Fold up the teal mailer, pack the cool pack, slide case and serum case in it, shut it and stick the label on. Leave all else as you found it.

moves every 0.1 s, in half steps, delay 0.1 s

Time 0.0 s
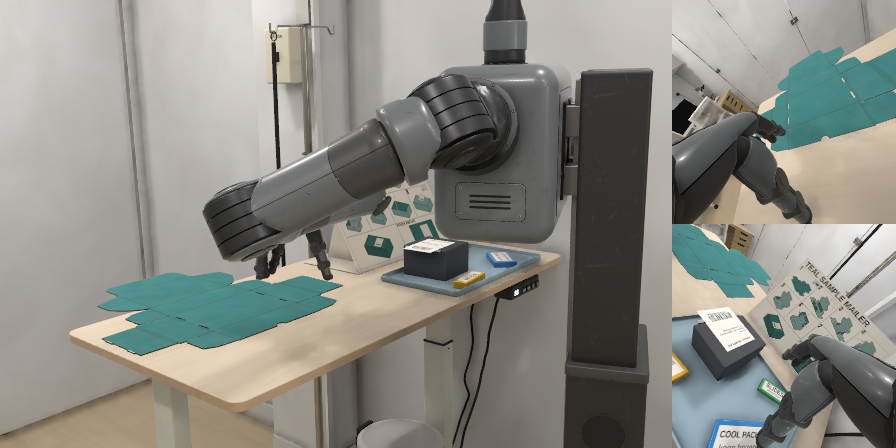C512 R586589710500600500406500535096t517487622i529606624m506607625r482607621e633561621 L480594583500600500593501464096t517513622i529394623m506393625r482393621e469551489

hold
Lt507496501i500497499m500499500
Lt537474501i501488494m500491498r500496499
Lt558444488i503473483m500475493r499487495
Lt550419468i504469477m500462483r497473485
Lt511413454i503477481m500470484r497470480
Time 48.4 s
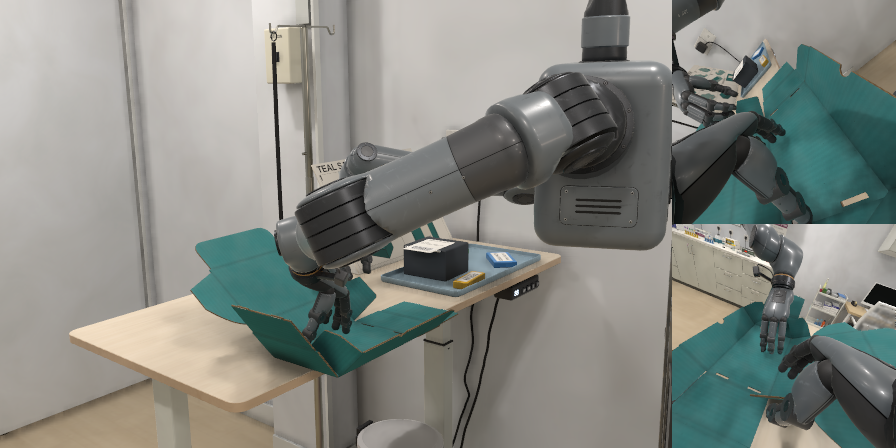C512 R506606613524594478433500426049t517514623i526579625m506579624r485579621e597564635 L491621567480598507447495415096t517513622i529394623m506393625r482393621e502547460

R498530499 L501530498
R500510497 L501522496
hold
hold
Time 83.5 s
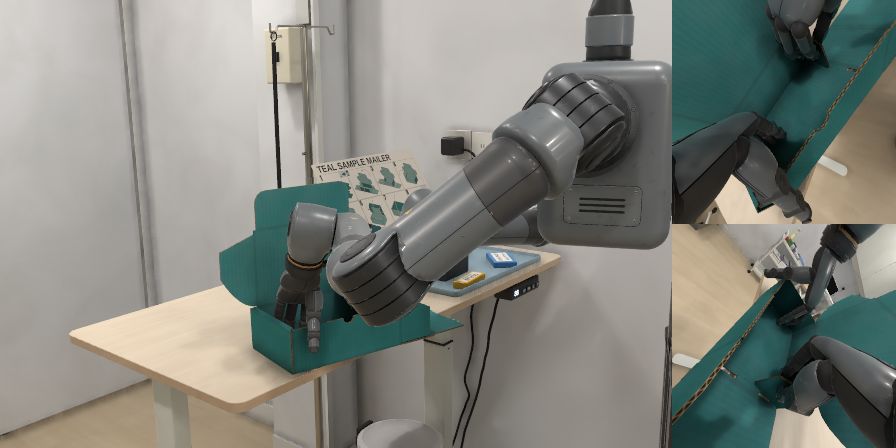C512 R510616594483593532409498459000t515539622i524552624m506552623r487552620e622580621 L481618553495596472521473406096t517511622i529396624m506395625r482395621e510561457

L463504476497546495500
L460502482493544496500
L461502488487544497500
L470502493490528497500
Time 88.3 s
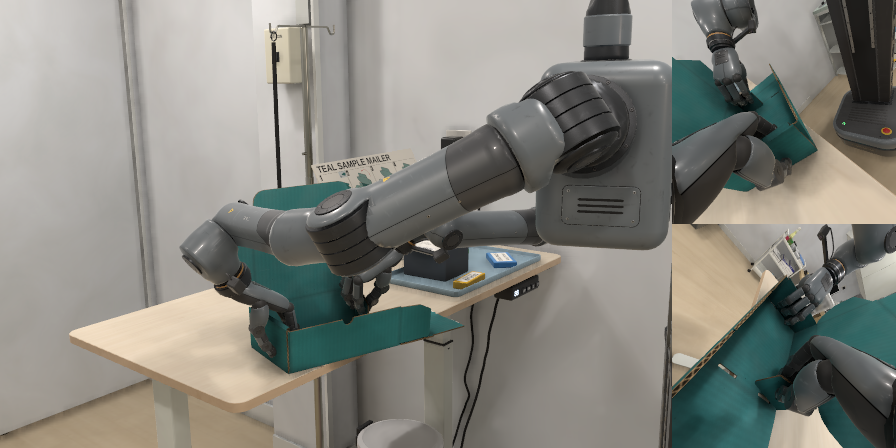C512 R509616594484593532409498459000t515539622i524552624m506552623r487551619e622580621 L469621554499600500419499442006t518455619i525435623m506430622r483404622e503553479

Lt501490496i499508500m500506502r500504499
Lt494528506i499507500m500508501r501515500
Lt492539505m500508501r501516500
Lt492540502m500508501r501511501
R503534503 L494504500t497516500i500504500m500507501r501510501
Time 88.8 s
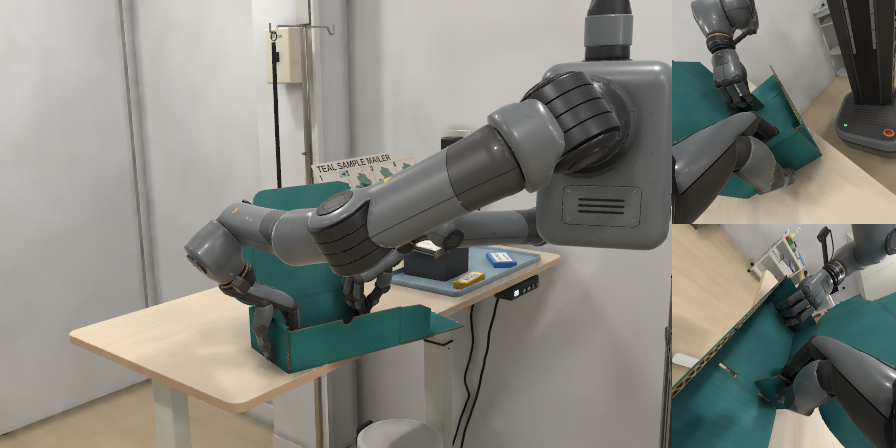C512 R510616594484593532409498459000t515539622i524552624m506552623r487552620e622580620 L472622557500600500418500443028t512484625i525441624m506439624r484419622e504554480

Lt502490500i500504500m500506500r501510501
R502534501 L495504496t504480500m500509499r501511500
L496504499t503483500m500510498r501511499
Lm500510497r501511499
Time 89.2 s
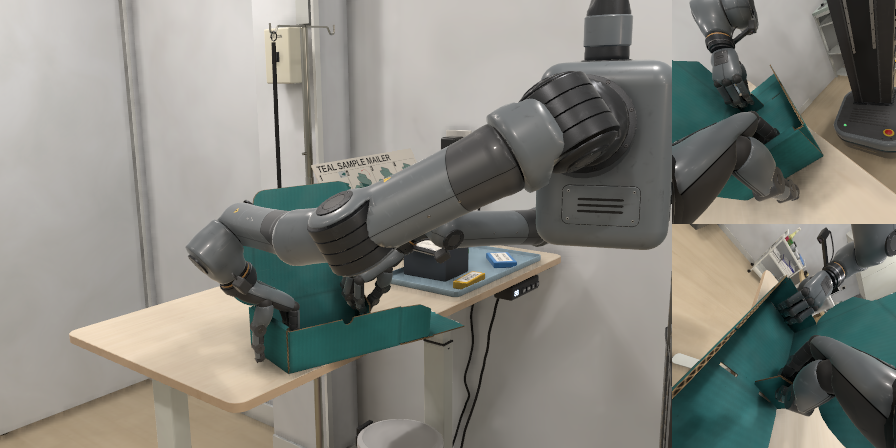C512 R510616594484593532409498459000t515539622i524552624m506552623r487552620e622580620 L472622556499600500418500443019t513480625i524445624m506445626r485431623e504554480

Lt501496500i500501500m500507496r501511498
Lm500504496r501509498
Lm500499498
Lm500497499r500502500
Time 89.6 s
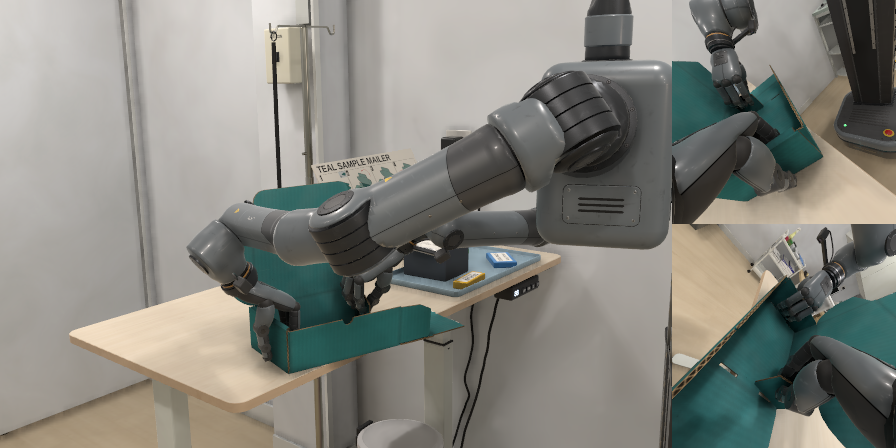C512 R510616594484593532409498459000t515539622i524552624m506552623r487552620e622580620 L472622556500600500418500443012t514475625i524446624m506446625r487444621e504554480

R503534503 Lt503491499i500498501m500501500r500499500
L494500498500502500500t503487499i500502501m500500501
R505534504 L493500496500504500500i500498501m500499500r500501500
L493504496500504497500t501495499i500501500m500502499r500501500
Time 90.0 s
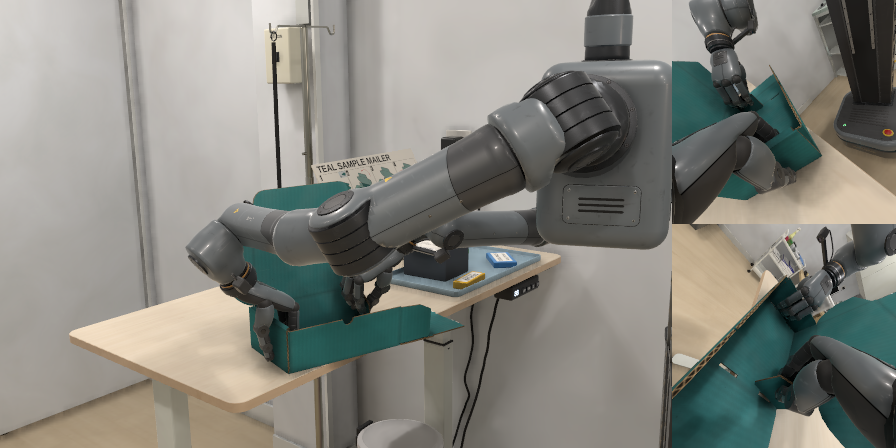C512 R510616594484593532409498459000t515539622i524552624m506552623r487552620e622580620 L472621556499600500417500444007t516467625i524444625m506443626r486442621e504554479

R503534503 L493508496t502488496i499507497m500507497r500503499
L494512498500502500500t503480492i499514494m500510495r500506498
L494516498t503475490i499516493m500511495
L493522496t503476490
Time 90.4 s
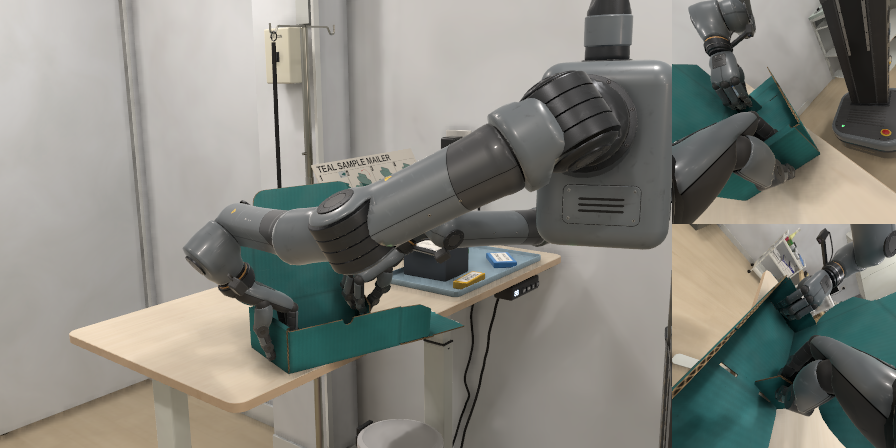C512 R510616594483593532409498459000t515539622i524552624m506552623r487552620e622580620 L471622556500600501416500446004t516465624i524445624m506444625r487443621e504554480

L493526496i499514494
L493528496
L493530496t504475490i499513495m500509497
L493526496
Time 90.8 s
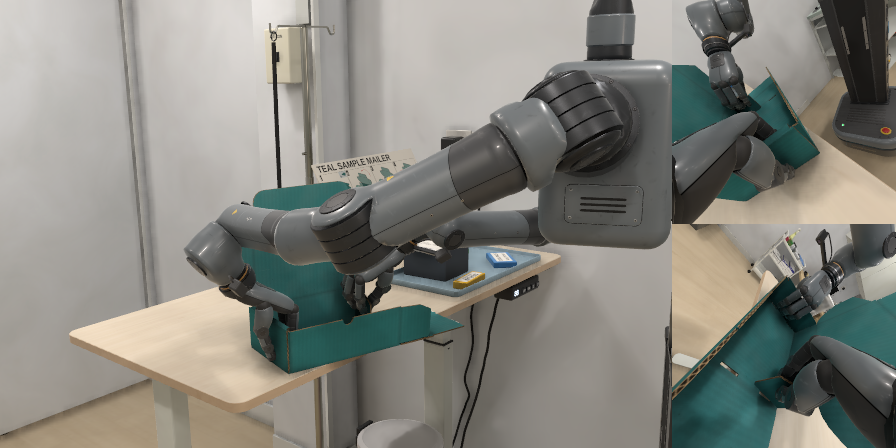C512 R510616594483593532409498459000t515539622i524552624m506552623r487553620e622580620 L471622556499600502416500446003t516464623i524445624m506444625r487443621e504554481

L493520496
L493510496
L493500496
L494498498
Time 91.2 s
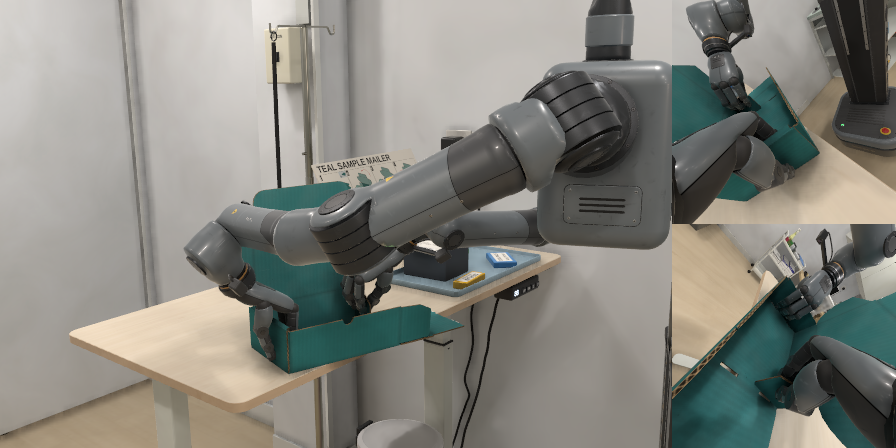C512 R510616594483593532409498459000t515539622i524552624m506552623r487552620e622580620 L471622555500600501416500446004t516464623i524444625m506443625r487443622e504554480

hold
hold
hold
R496502502500500500500 L493502499
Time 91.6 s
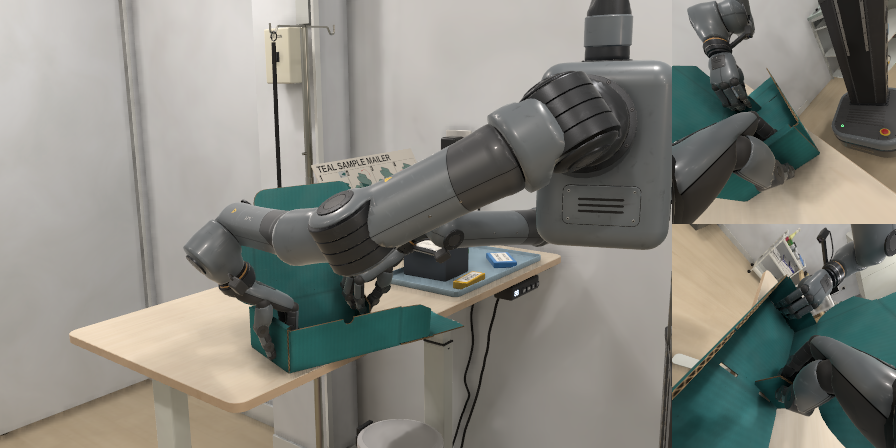C512 R510616594484593532409498459000t515539622i524552624m506552623r487552620e622580620 L471621555500600501416500446004t516464623i524444625m506443626r487443622e504554480

hold
hold
hold
hold
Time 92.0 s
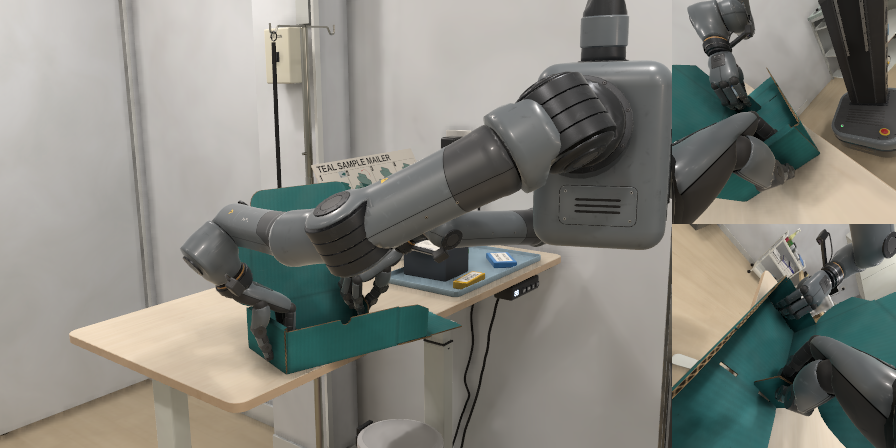C512 R509616594483593532409498458000t515539622i524552624m506552623r487553620e622580621 L470621555500600501416500446004t516464624i524445625m506444625r487443622e504554480

L502500501
hold
R500500500500500500500
hold
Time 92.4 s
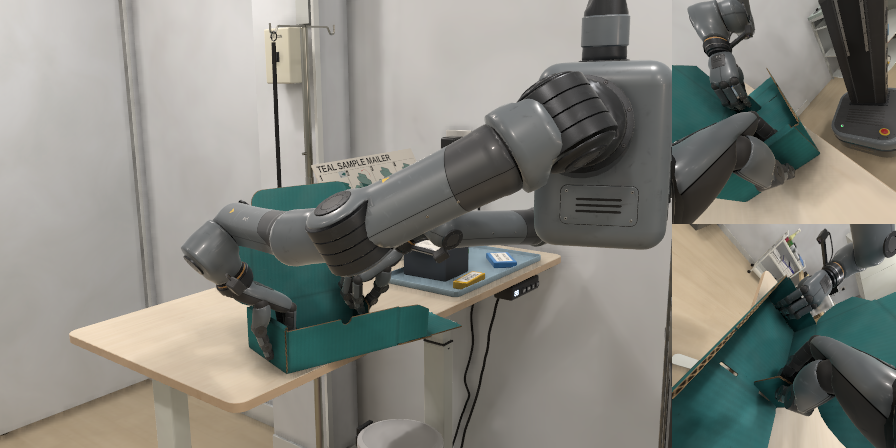C512 R509616594483593532409498458000t515539622i524552624m506552623r487553620e622580621 L471621555500600501416500446004t516464624i524445625m506444625r487443621e504554479

hold
hold
hold
Rt503519493i499488495m500495498r500498499 L500508500
R500500500498500499500t500502500i500499500m500499500r500499500 L502514501
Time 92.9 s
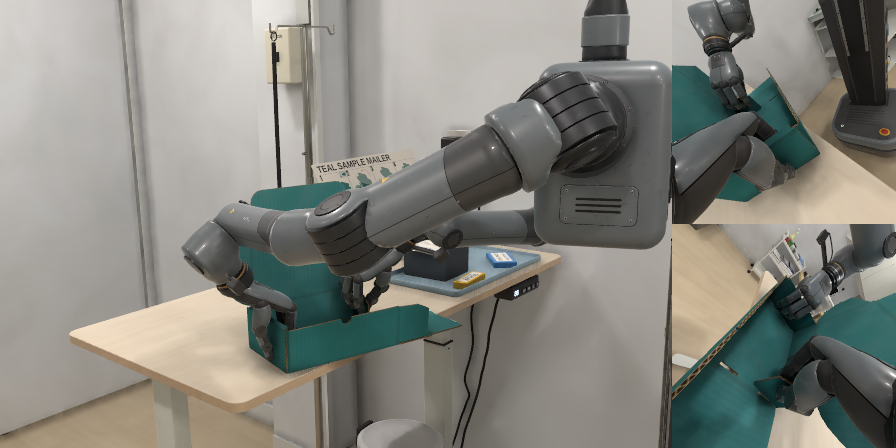C512 R509616594483593532409498458000t515539622i524552625m506553623r487553620e622580621 L471622555500600501416500446004t516465624i524445625m506444625r487443621e504554480

R504498501497502495500t500499500i500501500m500501500r500501500 L502514501
R510492501495502493500t500499500i500501500m500502500r500502500 L500514500
R507456495485508495500t500499499i500502499m500502499r500502499
R501422483474514496500t500499499i500503500m500502499r500502499
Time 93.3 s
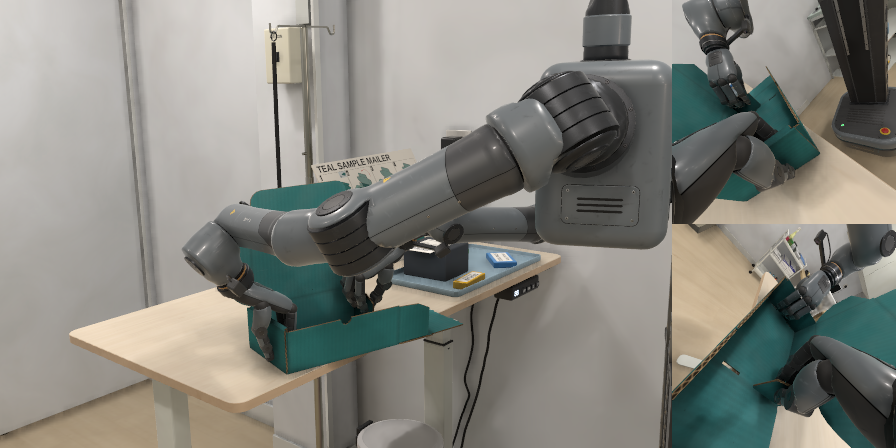C512 R511611593487595527408498461003t514535623i524553624m506555624r486558621e622579622 L471622555500600501416500446004t516465624i524446624m506444625r487443621e504554480

R492418467466522497500t501493499i501511500m500508500r500505499
R483434449462526499500t502486500i501516500m500514501r499512500
R474464425473526501500t503483500i501515500m500514501r499512500 Li499510495r500503499
R468490407487524502500t502492501r499509500
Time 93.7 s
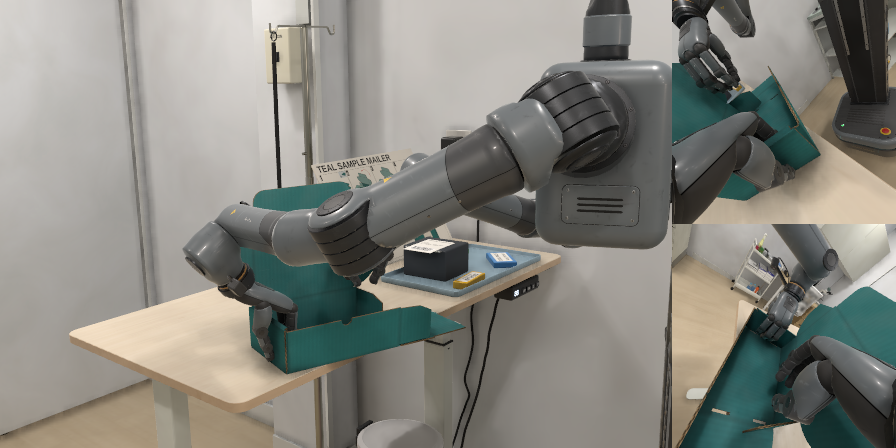C512 R509598581490599505403491479030t516522623i525568624m506568624r485569621e614584616 L471622556499600501416500446004t516465624i524446624m506445625r487443621e504554480

R468502399495522506500t501499501
R472506397495522506500r500501500 L498512496498498499500
R485514400495522506500m500501500
R499522402495522506500
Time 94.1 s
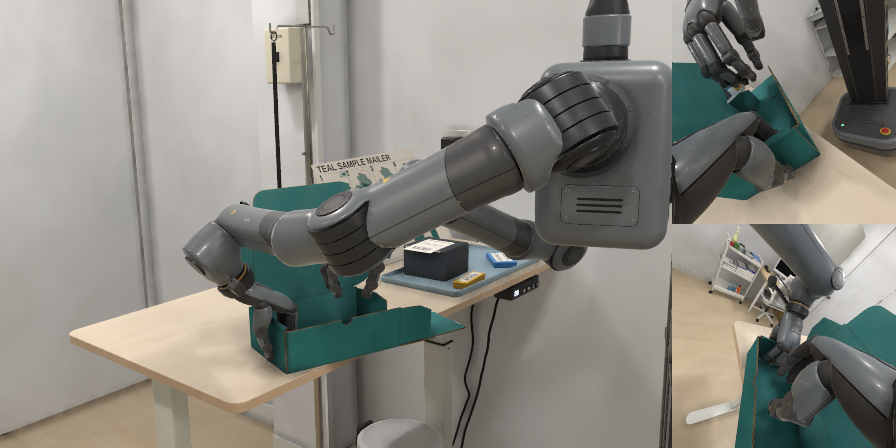C512 R503599559486599502401487497035t517521624i526572625m506572624r485572621e605591601 L471622556500600501416500446004t515465624i524446624m506444625r487443621e504554480

R507526399495522506500
R509526406496520505500
R504516443499512504500
R500506482
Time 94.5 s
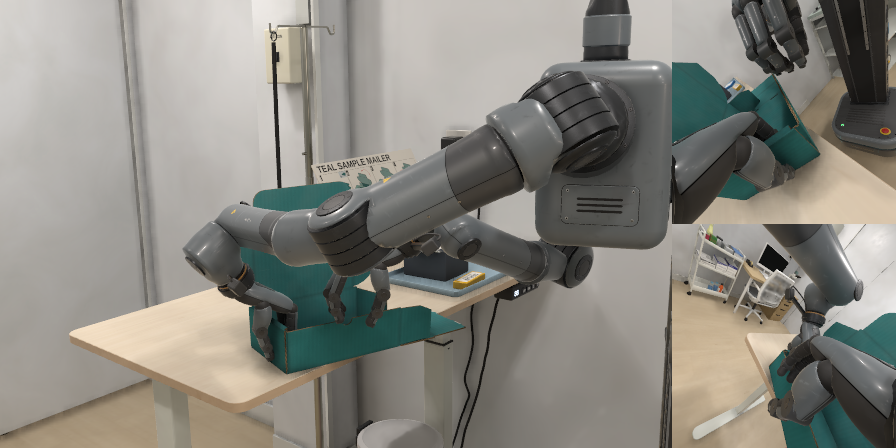C512 R505603541482598502402482511035t517521624i526572625m506572624r485572621e604594588 L471622556500600501416500446004t515465624i524446624m506444625r487443621e504554480

hold
hold
hold
R497502500
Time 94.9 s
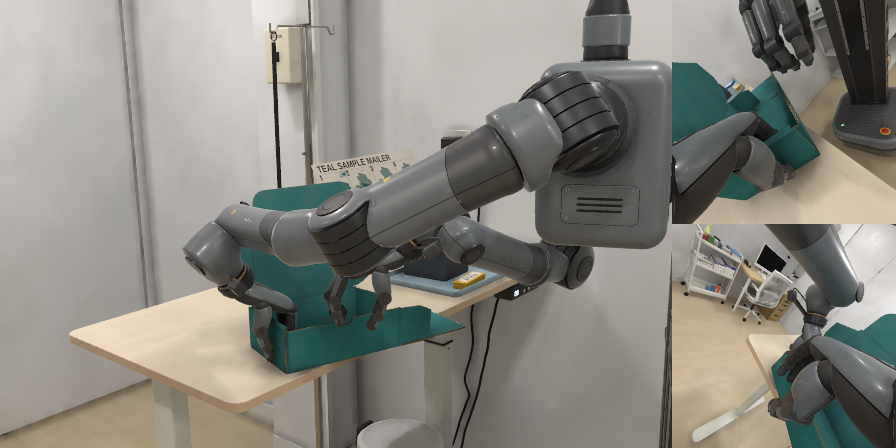C512 R505603541482598502402482511035t517521624i526572625m506572624r485572621e604594588 L471622556500600501416500446004t515465624i524446624m506444625r487443621e504554480

R496504502
R495504503
hold
hold
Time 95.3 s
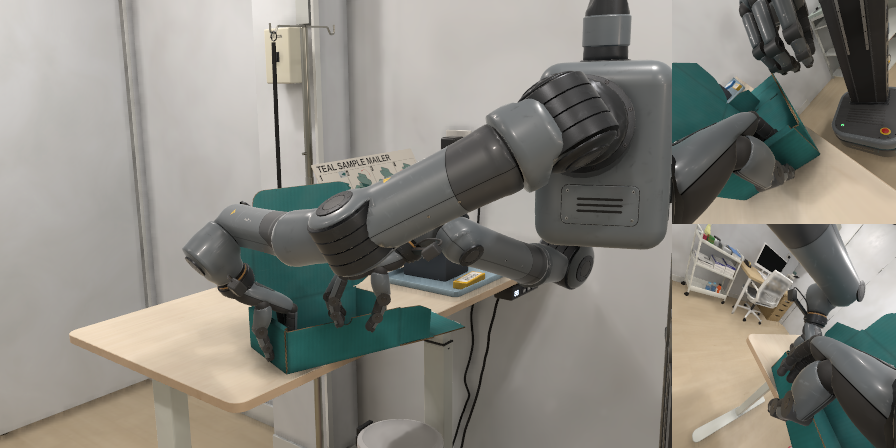C512 R505604541482598502402482511035t517521624i526572625m506572624r485572621e604594588 L471622556500600501416500446004t515465624i524446624m506444625r487443621e504554480

hold
Rt504502500i500504501m500501501 L498512499
Rt528516498i502524500m500513503r500505501
Rt548536486i505545492m500535503r498522502
Rt546554469i506554480m500565487r496545496
Rt519561457i505545474m500562477r495555483
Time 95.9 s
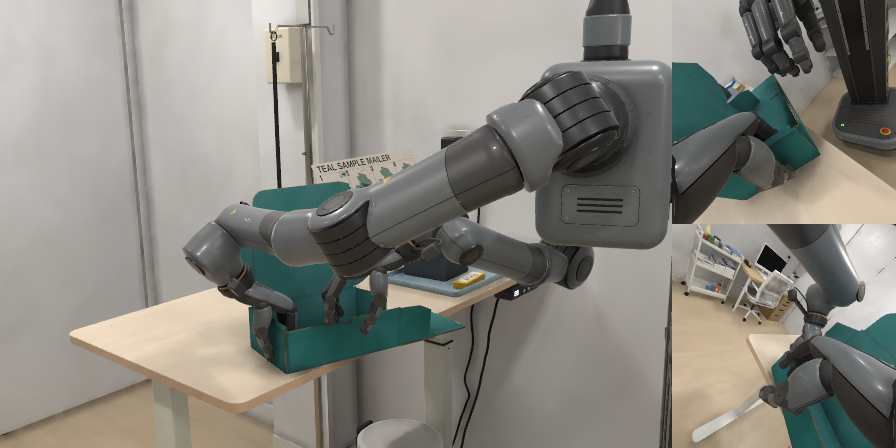C512 R505604541482598502402482511042t557543618i529606622m506597629r484587623e604594588 L471622556500600501416500446004t515465624i524446624m506444625r487443621e504554480

Rt494548464m500541476r496543480
hold
Rt492510494i501504495m500506493r499510491
R499502502t497503498r499506493
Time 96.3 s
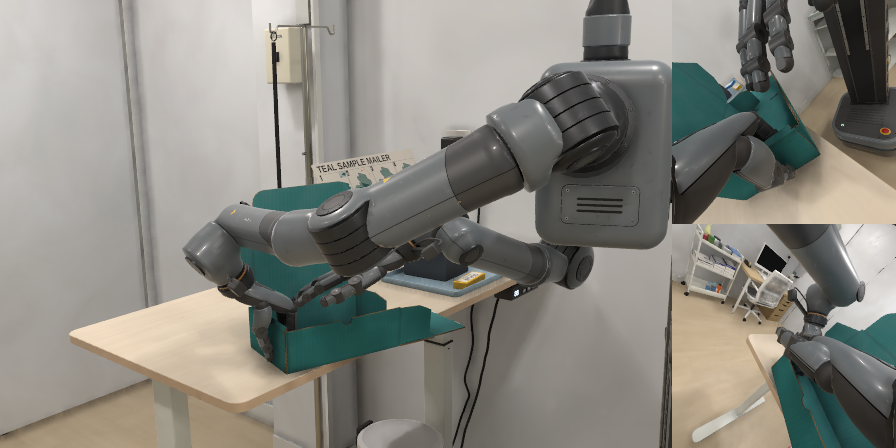C512 R505604541482598502402482511030t563600576i533641599m506651604r479638604e604594588 L471622556500600501416500446004t515465624i524446624m506444625r487443621e504554480

R502512486500502500500t496503498r499505494e492498509 Lt505477491i499509497m500508496
R507530458502506504500e485496511 Lt504479492i499508497m500507496
R508546444501508508500t498501499e491500495 Lt504481493i499507498m500507497
R508554441501508508500e500504479 Lt503482494i499506498m500506497
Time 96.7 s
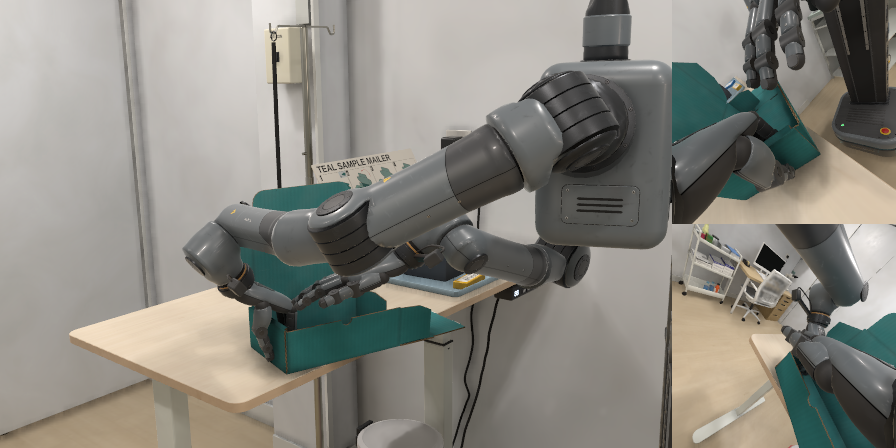C512 R506610534479598504403479515028t559603574i533642596m506653601r478644597e602594588 L471622556500600501416500446004t516465624i524445624m506444625r487443621e504554480

R498562456500506506500t499500500 Lt503483494r500503499
R483570483 L500512497
R479560503 Lt503484495i500506498m500506498
R483530514 Li500505498
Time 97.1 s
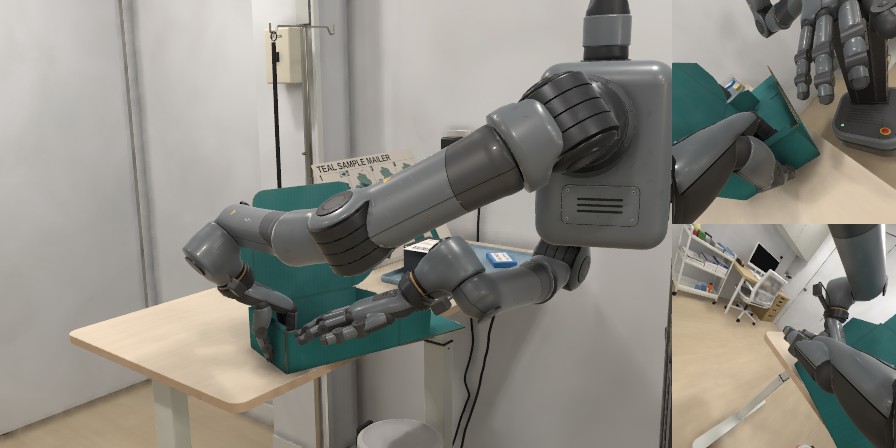C512 R504622528477597505404476517028t558603574i533642596m506653601r478644597e602594586 L471622556500600501416500446004t516465624i524445624m506444625r487443621e504554480

R489506517
R489500517 Lt503484495
R487500515
R484502515
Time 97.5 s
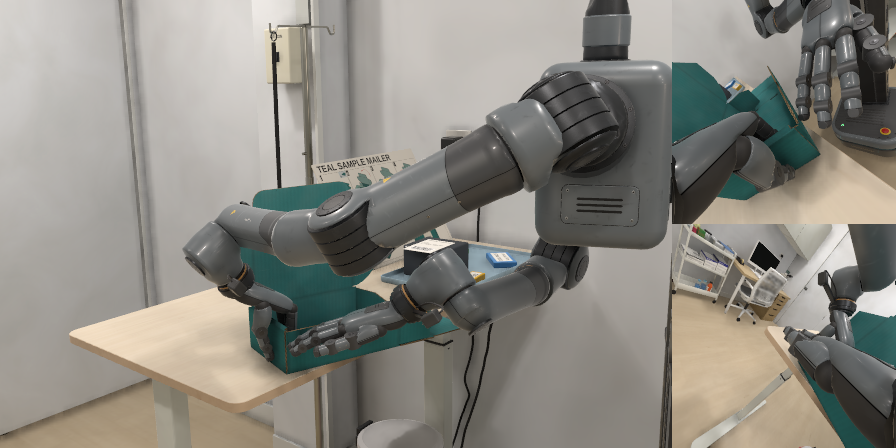C512 R502624531476597504404476517028t558603574i533642596m506653601r478644597e601594587 L471622556500600501416500446004t516465624i524445624m506444625r487443621e504554480

R486502514 Lt503485495
R487502512
R488504514
hold
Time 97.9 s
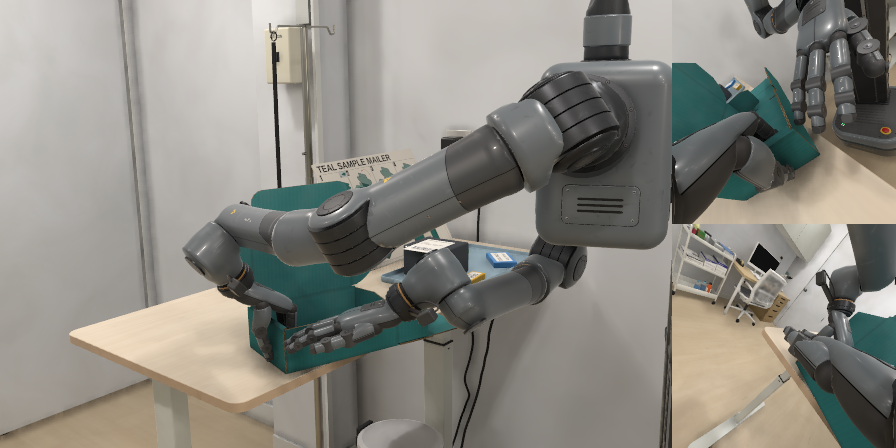C512 R500623532475597505405475516028t558603574i533642596m506653601r478641600e601594588 L471622556499600501416500446005t515466624i524445624m506444625r487443621e504554481

Rr500503496 L503512497
Rr500504496
hold
Lt506476491i499509497m500507497r500504498
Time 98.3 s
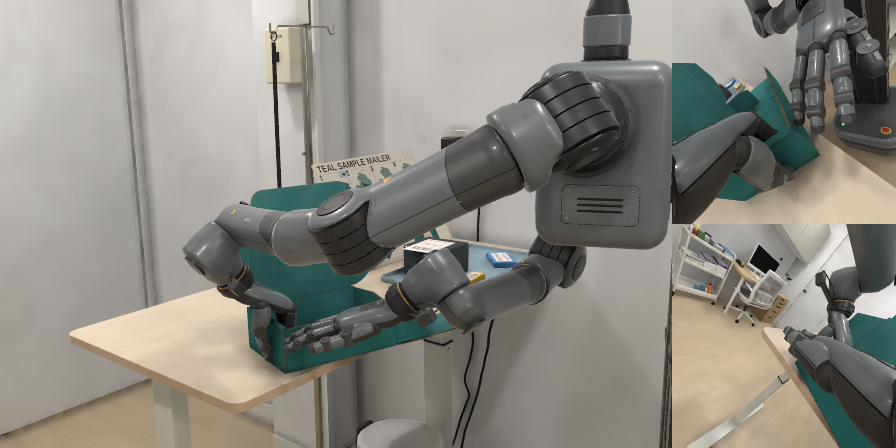C512 R500623533475597505405474516028t558603574i533642596m506653601r478641600e601594588 L471622556499600501416500446005t515466624i524445624m506444625r487443621e504554481

Rr499506493 Lt508466484i499515494m500510495r500505498
Rr499506494 Lt508465484m500511495
R496504507r499506493 Lt508465483i499515493
R499502504
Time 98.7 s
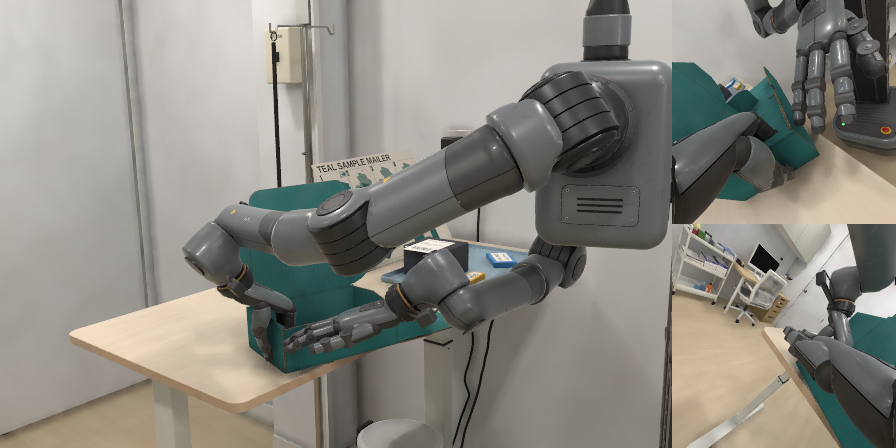C512 R500624533475597505405475516028t558603574i533642596m506653601r478642600e601594588 L470622556499600501416500446003t515465623i524446624m506445625r487443621e504554481

R502500501r499506493 L504516495t508466484
R503498500r499506492 L504520495
R501498498 L502524494
Rr499505492 L502528494t506467485i499517492
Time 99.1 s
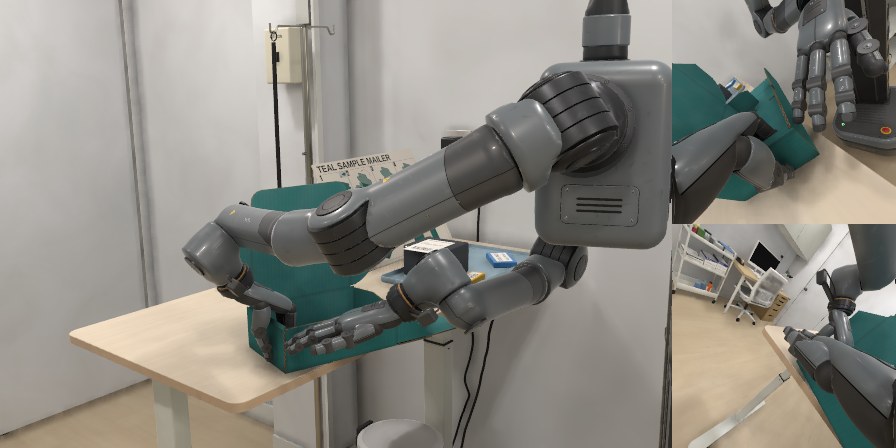C512 R501624532476597505404476517028t558603574i533642596m506653601r478648593e601594588 L470622556499600501416500446003t515465623i524446624m506445625r487443621e504554481

Rr500503495 L502530494
R496502502r500501498
Rr500501498 L502528494
Rr500500499 L502522494
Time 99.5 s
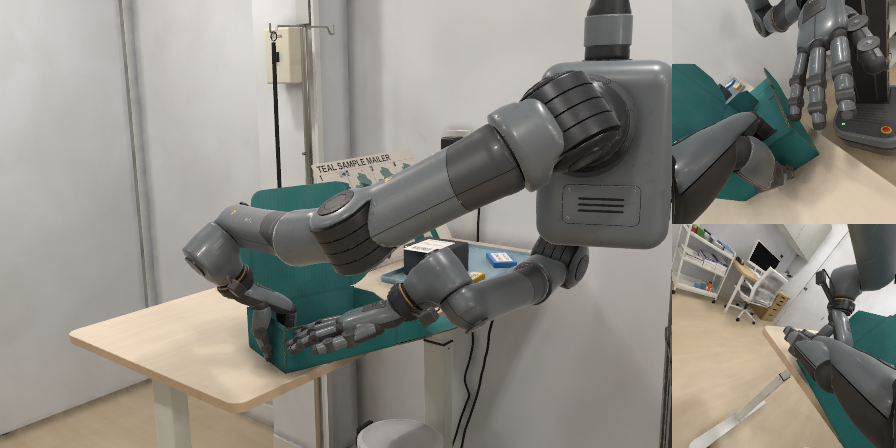C512 R502624532476597504404476517028t558603574i533642596m506653601r478649591e601594587 L470622556499600501416500446003t515465623i524446624m506445625r487443621e504554481

Rr501500500 L502514494
Rr500499502 L502510494
Rr500499503 L502510494
Rr500499502
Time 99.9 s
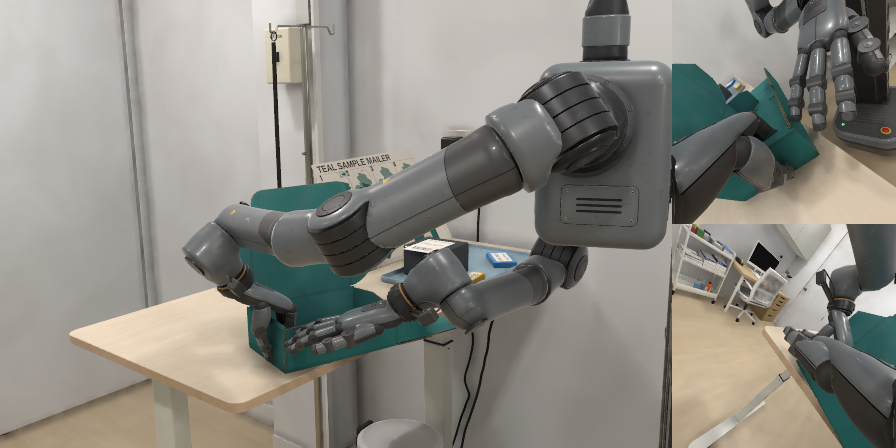C512 R501624532476597505405475517028t558603574i533642596m506653601r478648592e601594587 L470622556499600501416500446003t515465623i524446624m506445625r487443621e504554480

Rr500497503
Rr501496505
R500486497r501495505 Lt506470487i499514493m500510495
R505456491r500499500e490500494 Lt505473489i499513494m500509496r500504499
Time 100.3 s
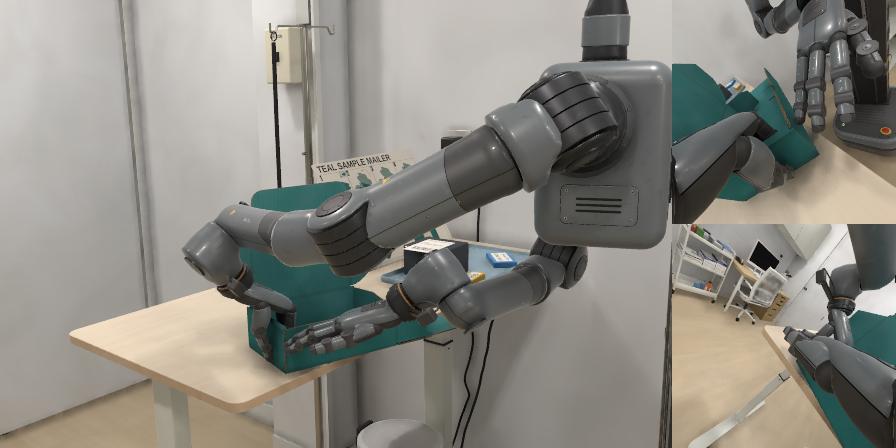C512 R501623532476597504404476517028t558603574i533642596m506653601r478641601e601594587 L470622556500600501416500446003t515465623i524446624m506444625r487443621e504554480

R493440486496508492500r500500499e472500471 Lt505475490i499512495m500508496
R469442487494520479500r499505494e441494442 Lt505477491i499511495
R455462491494524474500e422484447 Lt504478492i499511496m500507497
R454490498495522475500e424478472 Lt504479492i499510496
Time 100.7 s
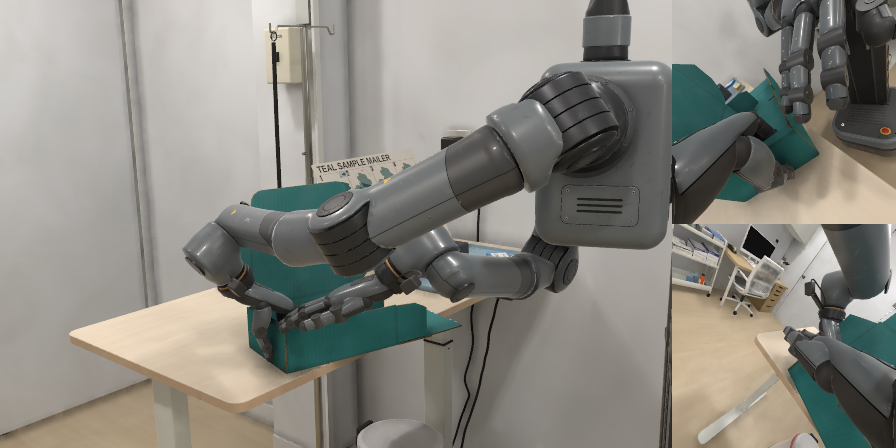C512 R497611530489599503405489529028t558603574i533642596m506653601r479641602e590593579 L471622556500600501416500446004t515465623i524445624m506444625r487443621e504554480

R468510504496516483500e448482493 Lt504479493
R487518502498508493500e475490508 Lt504480493
R500524500r500502497e495498512
R502530501r500501498e504502508 Li499510496m500507497
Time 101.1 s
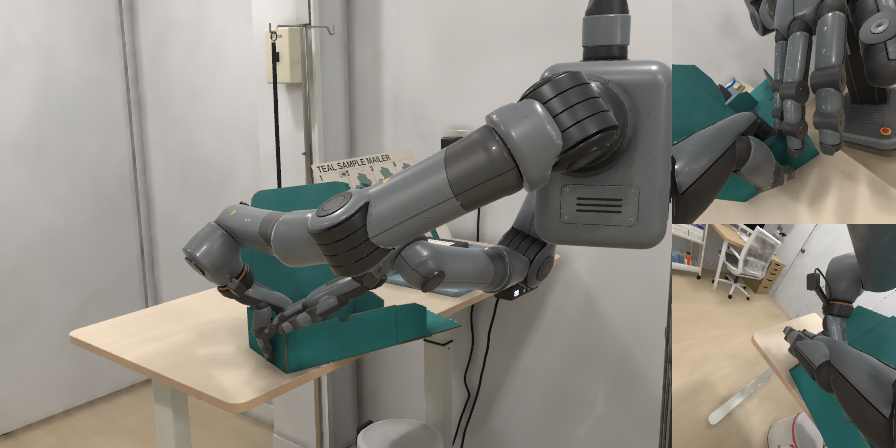C512 R493613530495600502407495536028t558603574i533642596m506653601r478645597e583590579 L471622556499600501416500446004t515465623i524445624m506444625r487443621e504554480

R502534501r500500499 L500514497
R500536500r500496504 L500518497
R500534503r501496504 L500518497
Rr501495505 L500518497
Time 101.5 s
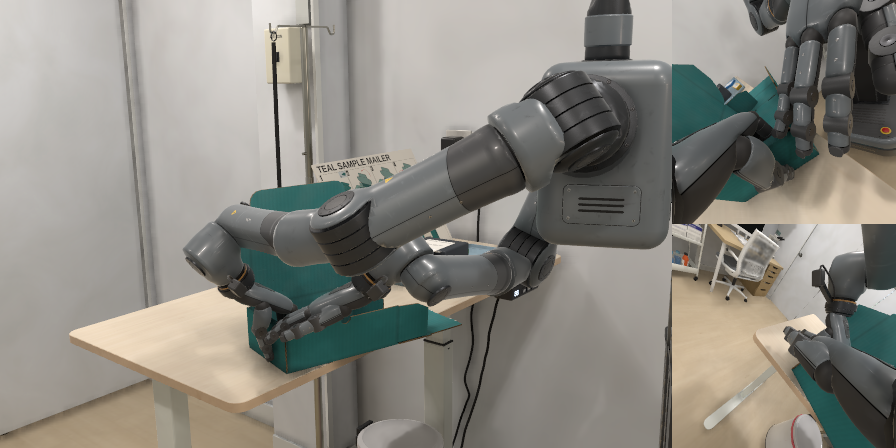C512 R493616529492600504407491536028t558603574i533642596m506653601r478649591e583590579 L471622556499600501416500446004t515465623i524445624m506444625r487444621e504554481

Rr501494506
Rr501493507
R499522504r501492507 Lt503480493i499509496
hold
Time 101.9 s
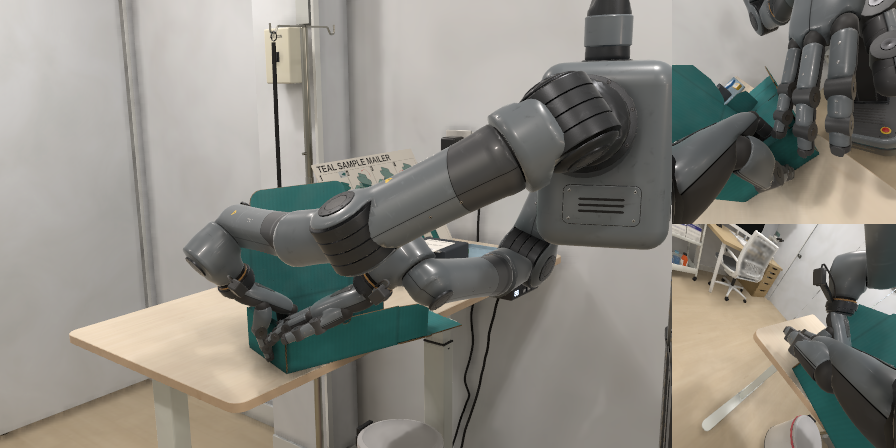C512 R493617529492600505407491536028t558603574i533642596m506653601r477651587e584590579 L471622556499600501416500446004t515465623i524445624m506444625r487444621e504554481

Rr501492509
R500500503r501491511 Lt504475490i499512495m500508496
R500468503494498492500r501490513 Lt504474489i499513494r500504498
R514466502496488502500r501490513
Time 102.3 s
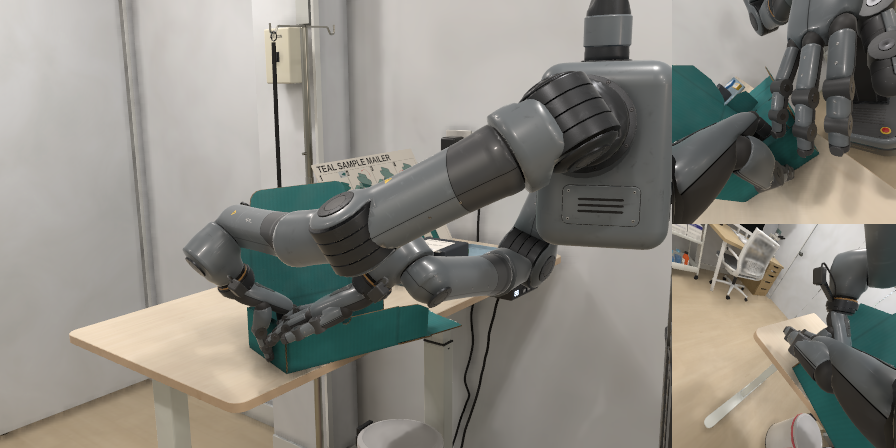C512 R494614529495600503407494536028t558603574i533642596m506653601r478646593e583590579 L471622556499600501416500446003t515465623i524445624m506444625r487444621e504554481

R542496497503476518500r501492509
R554530498505472525500r500499503
R544554501503476521500r500502500
R523556504502484513500e534498547
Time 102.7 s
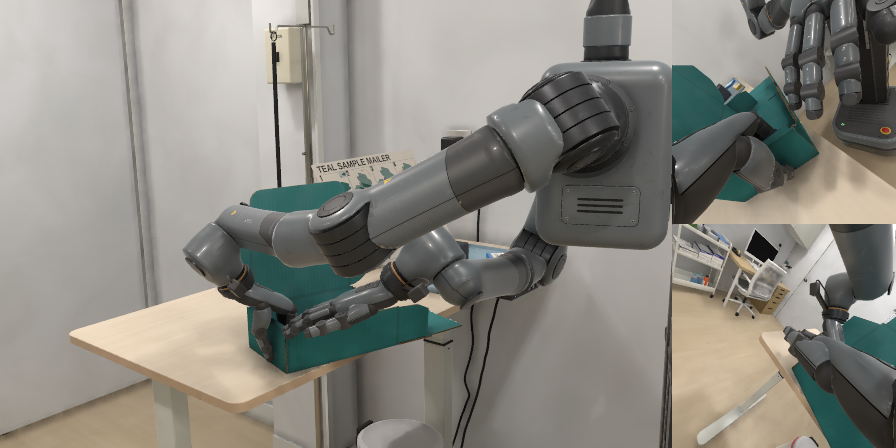C512 R503620529478597504404477517028t558603574i533642596m506653601r478642600e594592590 L471622556499600501416500446003t515465623i524445624m506444624r487443621e504554481

R502540510r500503497
R490522515499498502500
R487510518
R486504520
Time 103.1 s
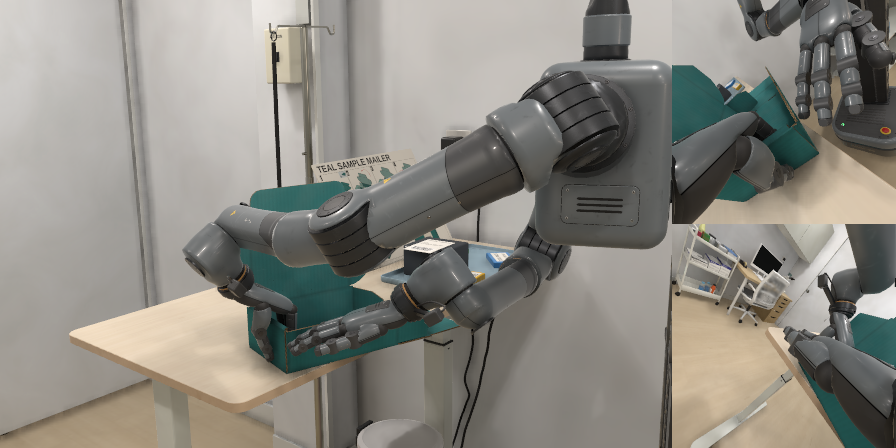C512 R502624532476597503404475514028t558603574i533642596m506653601r478644597e596592595 L471622556499600501416500446003t515465623i524445624m506444624r487443621e504554481

R483502520
R483502517
R483504517
L500520497
